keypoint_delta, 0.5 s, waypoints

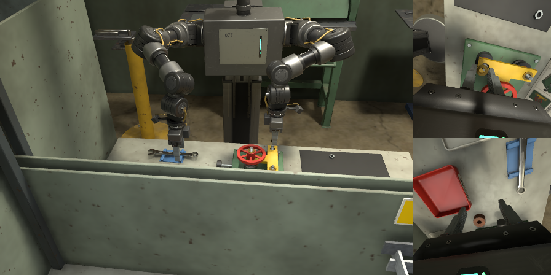R -139 870 1076, 0 100 0, 14 0 99, 72. L 233 881 1148, 0 100 0, -14 0 -99, 26. Camera 1019, -2 60 80, 100 4 0

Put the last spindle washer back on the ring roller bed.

R501499500499501500499500500 L480500494503500525496500475
